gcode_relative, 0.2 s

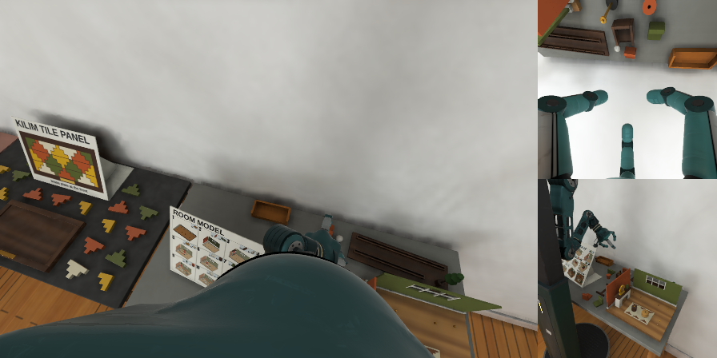R 353 -83 287, 62 -20 -76, 50 85 18, 62, tips 0 -40 146, 34 20 146, -34 20 146. Base. Camera 99 17 922, 54 13 -83, 24 -97 0

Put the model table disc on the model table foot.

G91 G1 X1.9 Y29.5 Z6.4 A-5.6 B4.9 C11.0 S62.6
